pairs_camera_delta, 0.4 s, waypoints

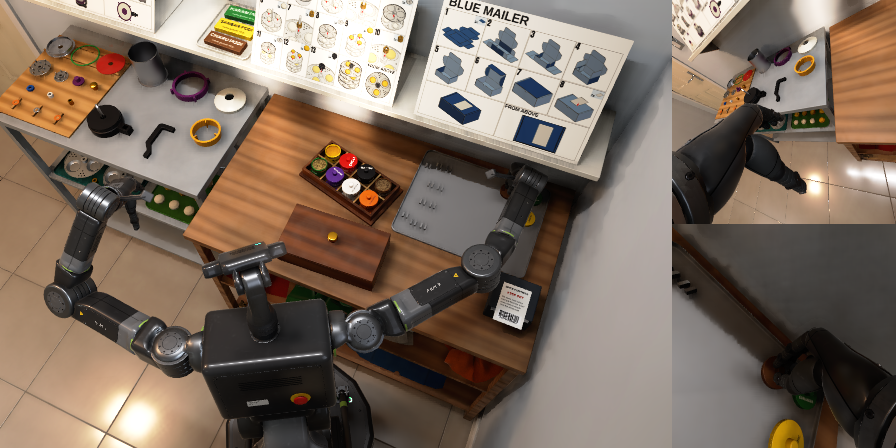R 537 -111 1698, 3 49 87, 24 -85 47, 6, tips 15 35 125, 24 54 126, 6 59 126, -10 41 65, -21 39 59. L -528 -46 1469, 3 49 87, 11 86 -49, 96, tips 15 12 123, 21 -106 124, 4 -106 125, -13 -107 122, -28 -104 102. Base. Camera 1471, -3 -49 -87

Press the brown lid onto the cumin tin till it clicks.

R: position x=+0 y=+0 z=+0 rotation rx=-0.1 ry=+0.0 rz=+0.0 grip=-6 thumb thumb_x=+2 thumb_y=+13 thumb_z=-4 index index_x=-2 index_y=-3 index_z=-2 middle middle_x=+0 middle_y=-5 middle_z=-3 ring ring_x=+0 ring_y=+0 ring_z=-3 little little_x=+0 little_y=+0 little_z=-3 | L: position x=+0 y=+0 z=+0 | base forward=+0 left=+0 turn_left=+0.0
